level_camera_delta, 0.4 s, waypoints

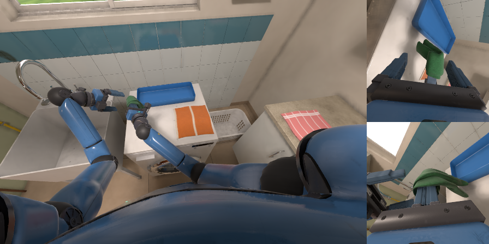R -291 523 461, -50 11 86, 70 63 33, 4. L -357 499 453, 50 69 52, 60 -71 37, 94. Base. Camera 1574, 0 84 54, 100 0 0

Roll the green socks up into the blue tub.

R499507500568496418497 B500500500
